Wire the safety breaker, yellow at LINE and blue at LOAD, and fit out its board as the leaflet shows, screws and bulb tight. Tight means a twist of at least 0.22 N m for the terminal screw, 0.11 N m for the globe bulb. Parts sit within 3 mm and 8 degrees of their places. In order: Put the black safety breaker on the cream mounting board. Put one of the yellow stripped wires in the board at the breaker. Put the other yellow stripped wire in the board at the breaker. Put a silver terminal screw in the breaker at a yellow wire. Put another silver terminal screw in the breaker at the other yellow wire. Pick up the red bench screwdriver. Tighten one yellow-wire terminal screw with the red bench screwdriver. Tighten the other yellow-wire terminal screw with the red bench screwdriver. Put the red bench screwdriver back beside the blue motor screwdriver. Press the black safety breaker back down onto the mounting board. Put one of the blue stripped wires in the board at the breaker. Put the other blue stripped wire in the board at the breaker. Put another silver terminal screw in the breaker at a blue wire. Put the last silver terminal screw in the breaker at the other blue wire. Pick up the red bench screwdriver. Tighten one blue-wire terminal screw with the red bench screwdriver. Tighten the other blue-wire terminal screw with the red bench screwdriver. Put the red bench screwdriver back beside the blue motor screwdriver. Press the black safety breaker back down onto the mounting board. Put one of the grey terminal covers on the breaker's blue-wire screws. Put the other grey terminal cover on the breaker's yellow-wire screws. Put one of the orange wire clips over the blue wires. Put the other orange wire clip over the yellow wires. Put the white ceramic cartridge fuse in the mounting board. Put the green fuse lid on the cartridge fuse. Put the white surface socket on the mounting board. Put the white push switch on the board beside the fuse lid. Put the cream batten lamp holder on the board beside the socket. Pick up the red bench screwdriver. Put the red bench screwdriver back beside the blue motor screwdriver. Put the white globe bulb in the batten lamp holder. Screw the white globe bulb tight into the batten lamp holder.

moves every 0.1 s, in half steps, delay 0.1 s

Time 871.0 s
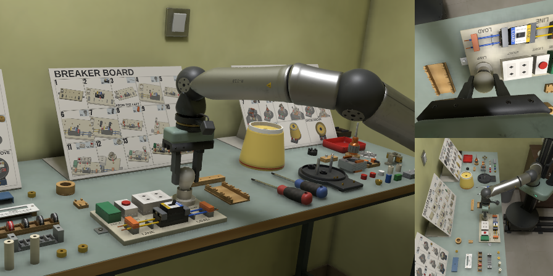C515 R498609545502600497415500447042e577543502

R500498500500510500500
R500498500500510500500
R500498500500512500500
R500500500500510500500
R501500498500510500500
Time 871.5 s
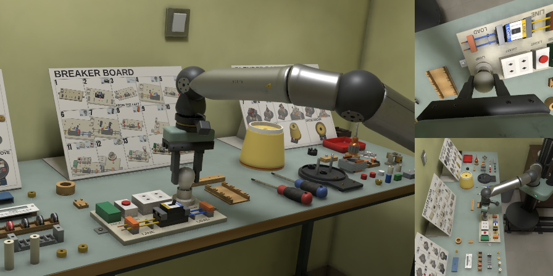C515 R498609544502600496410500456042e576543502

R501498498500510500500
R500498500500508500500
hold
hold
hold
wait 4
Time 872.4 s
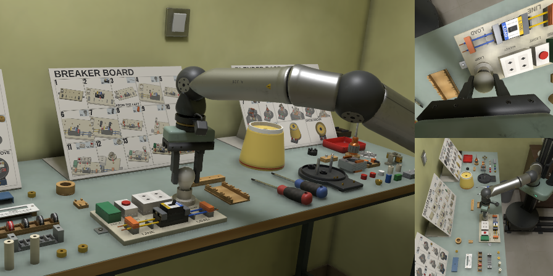C515 R498609544502600496408500462042e576543502

R500496500500506500500
R502496501500510500500
R502496501499510502500
R502498501500510500500
R500498500501512498500
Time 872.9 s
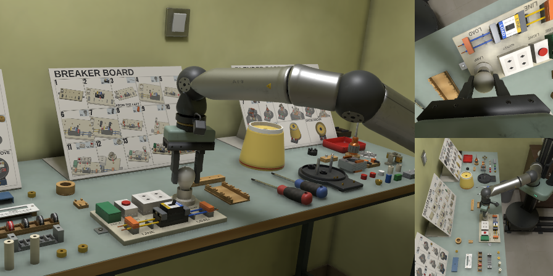C515 R498609544501600496406500467042e576543501

R502498501501512498500
R502498501500510500500
R502498501500510500500
R502498501500510500500
R502498501500510500500
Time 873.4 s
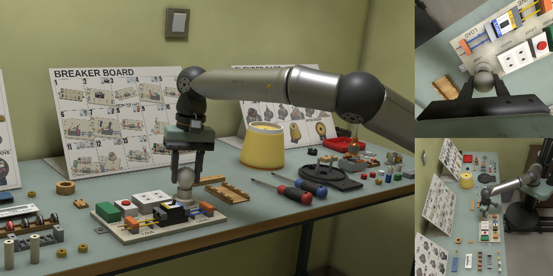C515 R498609544501600496403500478042e576544501

hold
R501498498501502498500
hold
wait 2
R500496500
hold
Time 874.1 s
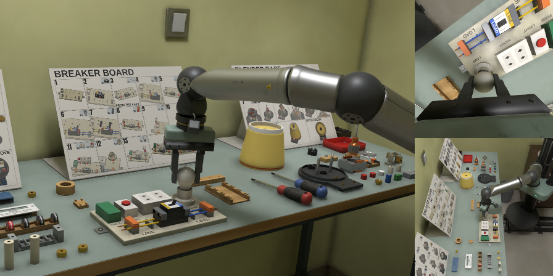C515 R498609544500600496402500481042e576544501

hold
hold
R500494500
hold
R500500500
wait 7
R500502500
hold
hold
R500504500
hold
R500506500
hold
R502508501
R502510501
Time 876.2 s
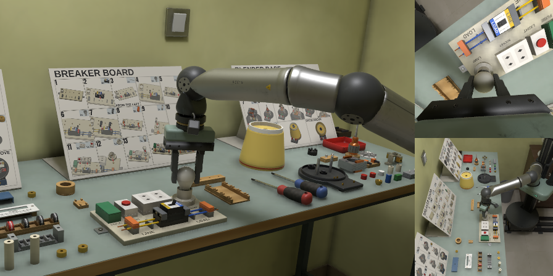C515 R498609544501600496402500481042e576544501

R500510500
R498512499
hold
R499512502
hold
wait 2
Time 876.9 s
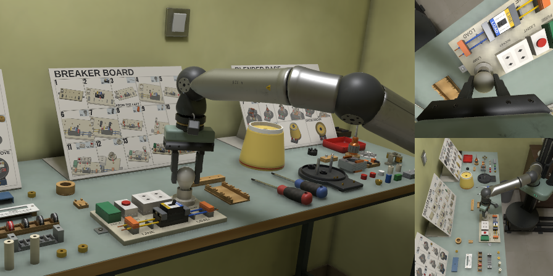C515 R498609544501600496402500481042e576544501

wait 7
R500512500
hold
hold
R500512500500506500500
R500510500500510500500
R500510500500510500500
R500510500500510500500
R500510500500510500500
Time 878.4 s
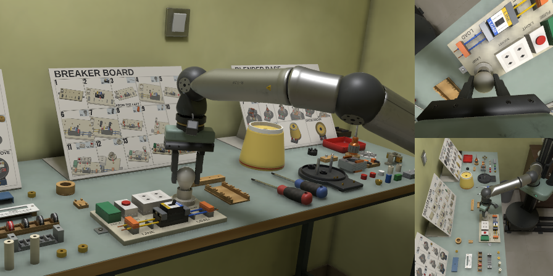C515 R498609544500600496401500485042e576544501

hold
R500510500498504499500
R500510500498506499500
hold
R500510500500504500500
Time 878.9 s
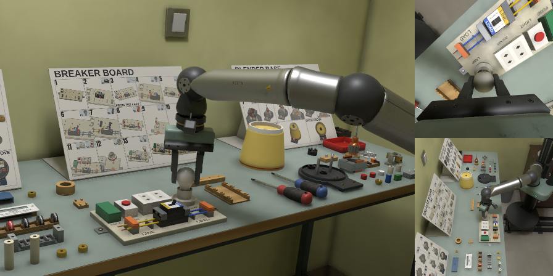C515 R498609544500600496400500491042e576544501

R500510500500504500500
R500510500500506500500
hold
R500510500500504500500
R500500500500500500500
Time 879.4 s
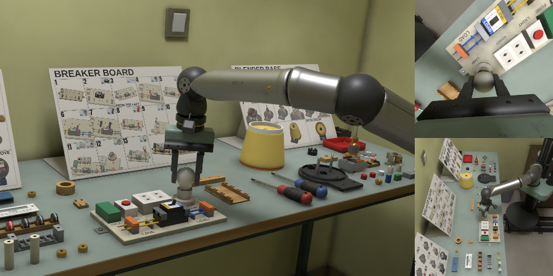C515 R498609544500600496400500494042e576544500

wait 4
R500500500500500500490
R500502500
R500504500
R500506500
R499508502
hold
R500510500
R500512500
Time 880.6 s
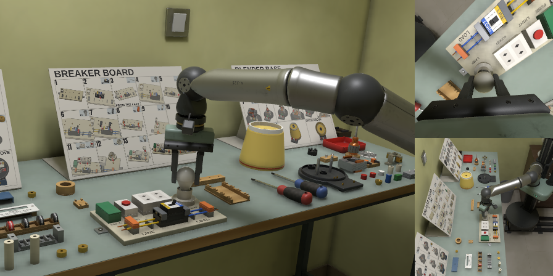C515 R498609544500600496400500495042e576545501

hold
R500514500
hold
R500516500
R500518500
hold
R500520500
R500522500
hold
R500524500
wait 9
R500524500498502499500
R500524500498506499500
hold
hold
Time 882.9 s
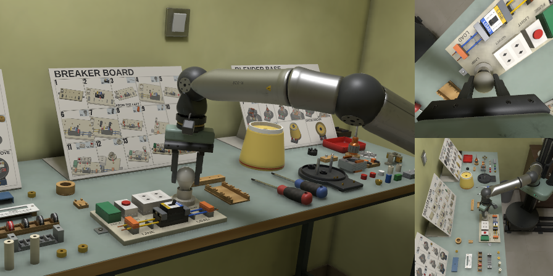C515 R498609544499600495400499496042e576545500

hold
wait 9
R500524500501506498500
R500524500501508498500
hold
hold
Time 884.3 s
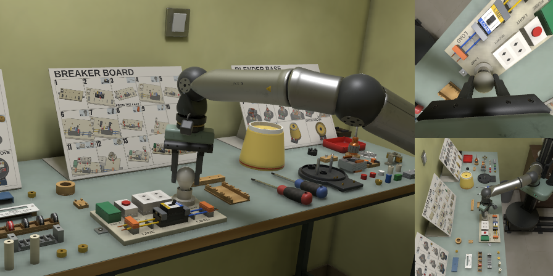C515 R498609544499600496400499499042e576545500

R500524500498502499500
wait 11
R500522500500500500500
R500520500
R500516500
R500514500
R500510500
R500508500
R500504500
R500502500
hold
hold
hold
hold
hold
hold
hold
hold
R500500500
hold
R499498502
hold
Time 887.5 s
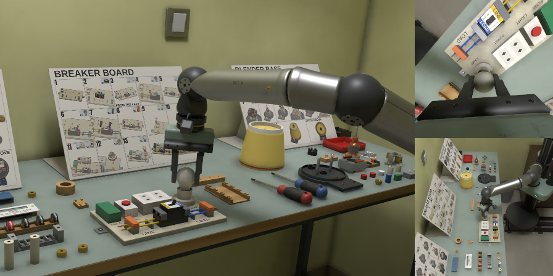C515 R498609544499600496400499500042e576544500

hold
hold
hold
hold
hold
R500496500
R500494500
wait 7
R500492500
hold
R500490500500500500500
hold
hold
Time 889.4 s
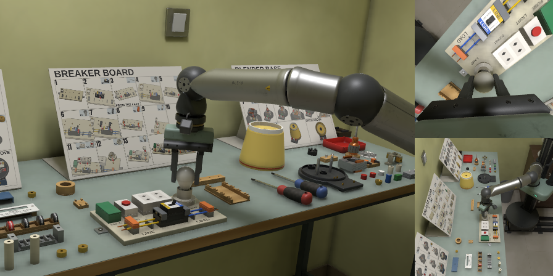C515 R498609544500600495400500500042e576545500

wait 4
R500492500500506500500
R500494500500510500500
R501494498500512500500
R501494498500514500500
R501496498500514500500
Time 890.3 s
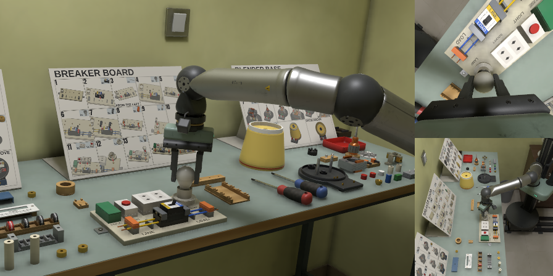C515 R498609544500600495400500505042e576545500

R501496498500512500500
hold
hold
hold
hold
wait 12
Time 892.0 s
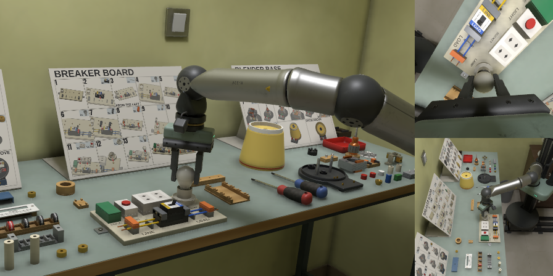C515 R498609544499600496401500514042e576545500

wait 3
R502498501
R502500501
hold
R500502500
hold
R500504500
R502506501500502500500
hold
R502508501
R500510500
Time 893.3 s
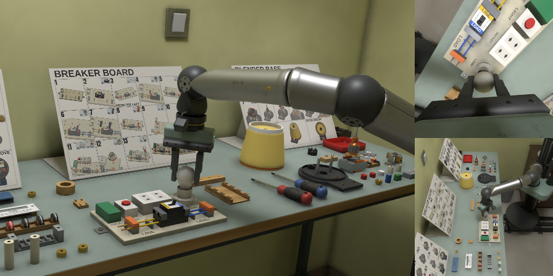C515 R498609544499600496401499515042e576545500

R500512500
hold
R500514500
hold
R500514500
R500514500
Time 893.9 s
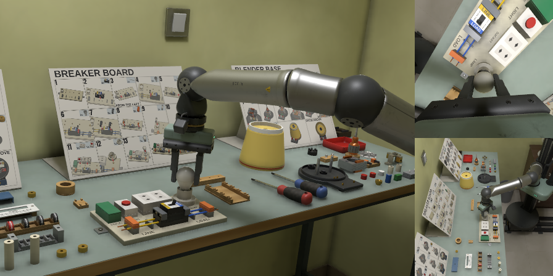C515 R498609544499600496401499515042e576545500

hold
R500516500
R500518500
hold
R500520500
hold
R498522499
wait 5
R500520500
R501516498
R500512500
R500508500
R500506500
R500502500
R500500500
hold
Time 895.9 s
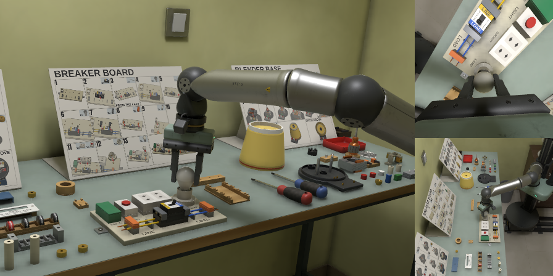C515 R498609544499600496401499515042e576545500

R500498500
R500496500
hold
R500494500
hold
R500492500
R500490500
R501488498
hold
R500488500
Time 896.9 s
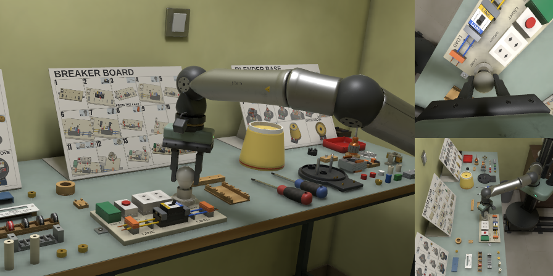C515 R497609544499600496401500515042e576545500

hold
R500490500
hold
hold
hold
hold
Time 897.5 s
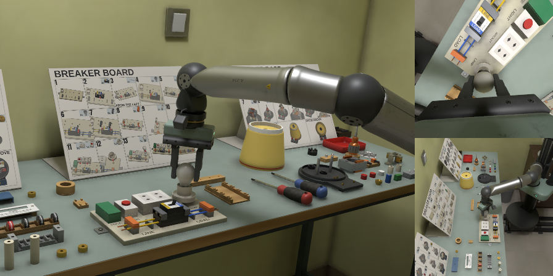C515 R497607544499600496401500515042e576545500

hold
hold
hold
R500502500
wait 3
R500502500
hold
R500504500
R500506500
hold
R500506500
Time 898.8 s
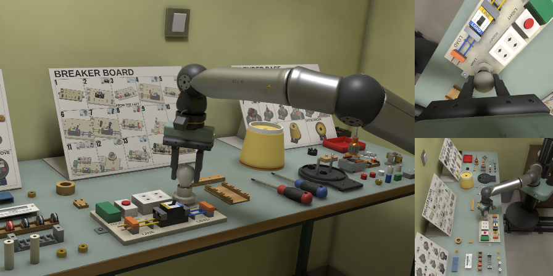C515 R498608544499600496401500515042e576545500

hold
R502506501
R502508501
hold
R500500500500500500500
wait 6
R500502500
R500504500
R500506500
R500508500
hold
R501510498
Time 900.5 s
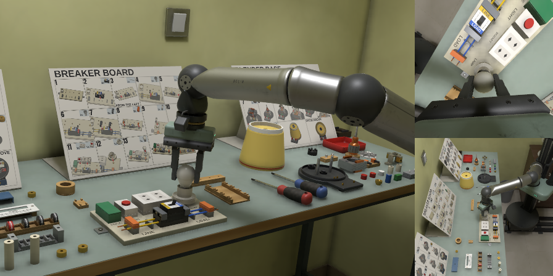C515 R498608544498600496401499515042e576545500

R501512498
R501512498500500497500
hold
R503514500
hold
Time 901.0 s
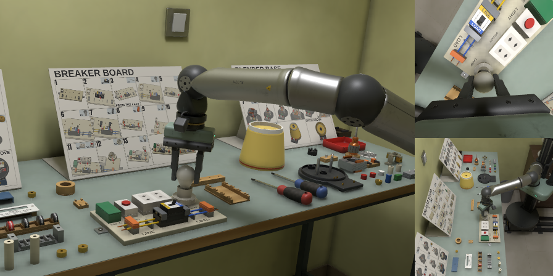C515 R498608544499600496401499515042e576545500

R502516501
hold
R500516500
R501514498
R501514498
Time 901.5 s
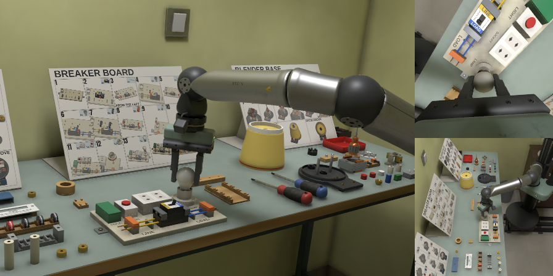C515 R498609544499600495401499515042e576545500

hold
R503516500
hold
R502518501
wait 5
R503520500500504497500
R503518500500506497500
R503518500498506499500
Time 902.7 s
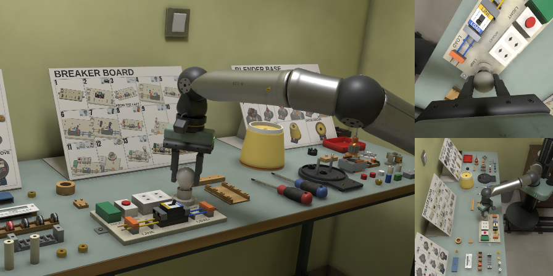C515 R498609544498600496401499516042e576545500

hold
hold
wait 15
R500520500501502498500
R500520500501504498500
hold
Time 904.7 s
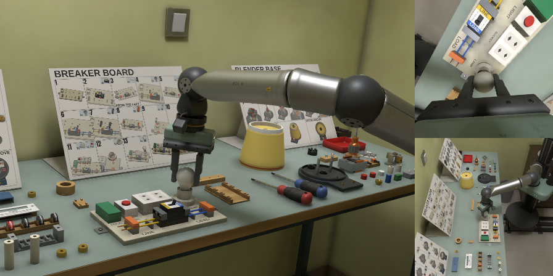C515 R498609544498600496402499518042e576545500

hold
hold
hold
hold
R500520500498502499500
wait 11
R500514500
R500510500
R500506500
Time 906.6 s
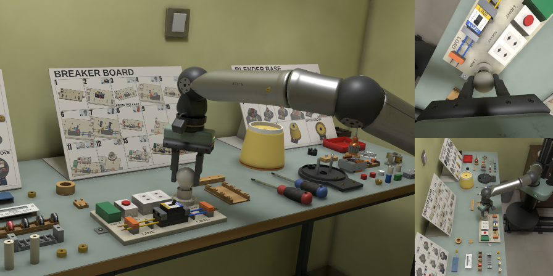C515 R498609544498600495402499519042e576545500

R500504500501500498526
R500502500
hold
hold
R500498500
R500484500
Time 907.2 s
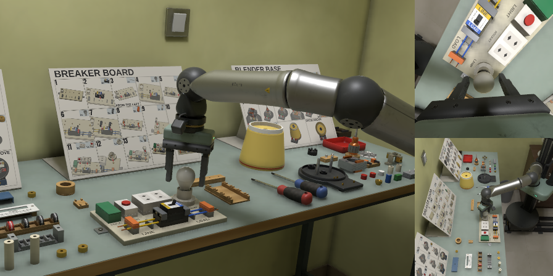C515 R498609544499600496402500519068e576546500

R499466502
R500460500
R501460498
R501460498
R502458501500500500520
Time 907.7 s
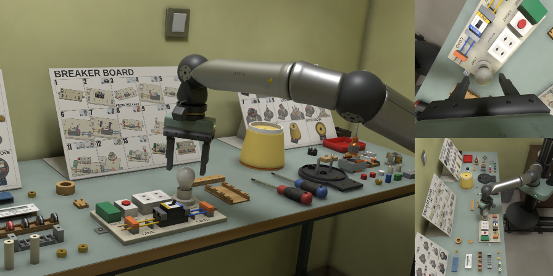C515 R497601544499600496402500519068e577543501

R510446503
R524434505
R529428505
R529428505
R529428505
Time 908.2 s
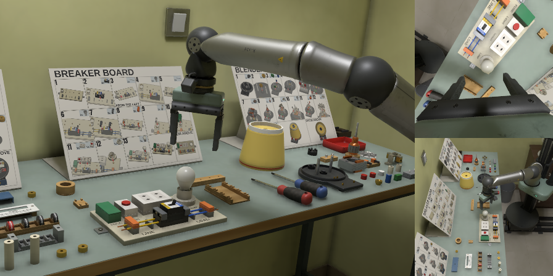C515 R501587545499600496402500519088e581535502

R528434504
R516462502
R504488501
hold
hold
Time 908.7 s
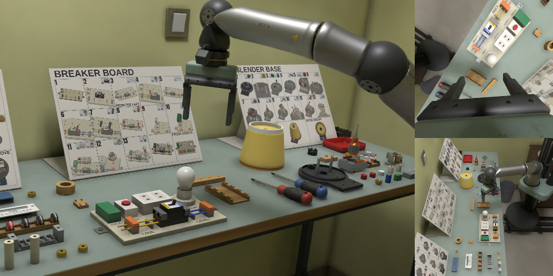C515 R507572545499600496402500519088e585529502

hold
hold
hold
hold
hold
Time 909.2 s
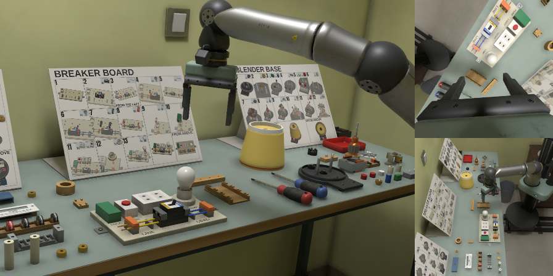C515 R507572545499600496402500519088e585529502

hold
hold
hold
hold
hold
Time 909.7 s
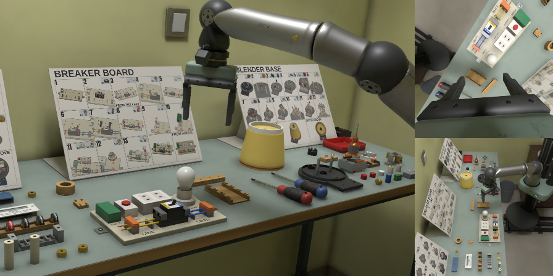C515 R507572545499600496402500519088e585529502

done
